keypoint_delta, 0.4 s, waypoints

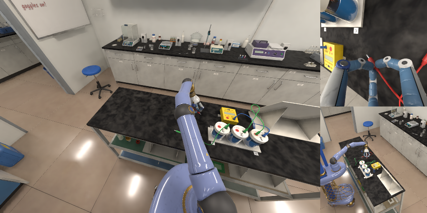R 301 653 551, 43 84 -35, -64 55 54, 7, tips 0 -9 130, 12 5 133, -12 5 132. Base. Head 15 47. Camera 704, 0 73 68, 100 0 0

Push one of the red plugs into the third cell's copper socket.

R483404480478526533486512529t500500501i488497492m512498492 E500500
